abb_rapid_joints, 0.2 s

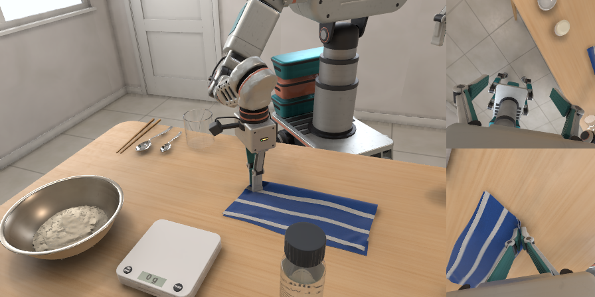R joints 18 37 13 96 148 156 17, 474 -569 18, 1 0 -100, -100 2 -1, 3. L joints 120 7 -102 89 -94 99 -132, 495 -19 284, 0 0 -100, 0 -100 0, 144. Torso joints 251. Camera 1090 -860 534, -81 28 -52, 37 93 -7
T_ROB_R: MoveAbsJ [18.2,37.0,12.6,96.0,147.8,156.4,16.5], vmax, fine, tool0;
T_ROB_R: g_MoveTo 3.3;
T_ROB_L: MoveAbsJ [120.0,6.9,-102.3,89.3,-94.3,98.8,-132.3], vmax, fine, tool0;
T_ROB_L: g_MoveTo 144.0;
Set_torso [251.2];

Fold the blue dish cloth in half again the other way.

T_ROB_R: MoveAbsJ [18.6,37.3,12.1,95.7,147.9,156.7,16.4], vmax, fine, tool0;
T_ROB_R: g_MoveTo 5.6;
T_ROB_L: MoveAbsJ [120.0,6.8,-102.3,89.2,-94.3,98.8,-132.4], vmax, fine, tool0;
